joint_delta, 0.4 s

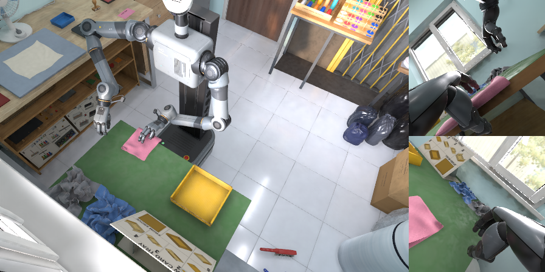R joints 46 79 -81 126 6 -36 80, 528 -159 98, 19 7 -98, 90 38 20, 32, tips 17 22 124, 26 71 125, 6 71 125, -13 41 67. L joints 14 29 -86 93 -71 -83 114, 410 4 -2, 75 2 -67, -67 -1 -75, 79, tips 17 1 124, 28 -94 125, 6 -94 124, -13 -40 67. Torso joints 658. Base. Camera 919 627 1274, -48 -24 -84, -55 83 8

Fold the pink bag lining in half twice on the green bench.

R500500500499500500500501t500500500i500500500r500500500 L500507506526504500480501t500501500i500500500m500500500r500500500 B500500500
